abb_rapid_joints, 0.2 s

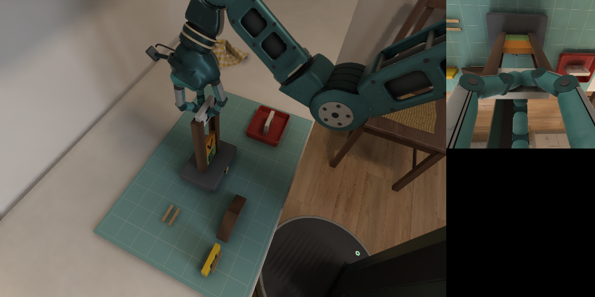R joints -11 28 95 36 -106 128, 509 140 251, -3 -5 -100, -19 -98 6, 5, tips 0 -6 148, 6 3 149, -18 10 152. Torso joints 798. Camera 216 394 664, 37 -41 -83, -74 -67 1
MoveAbsJ [-11.0,28.4,95.5,35.6,-105.6,127.9], vmax, fine, tool0;
g_MoveTo 5.3;
Set_thumb [0.0,-5.9,147.9];
Set_index [5.6,3.2,149.0];
Set_middle [-17.7,10.2,152.0];
Set_torso [798.1];

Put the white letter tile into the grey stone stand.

MoveAbsJ [-10.9,26.6,92.0,34.9,-101.3,124.6], vmax, fine, tool0;
g_MoveTo 21.4;
Set_thumb [0.0,13.4,133.9];
Set_index [-21.3,-12.1,124.2];
Set_middle [16.9,-9.9,125.1];
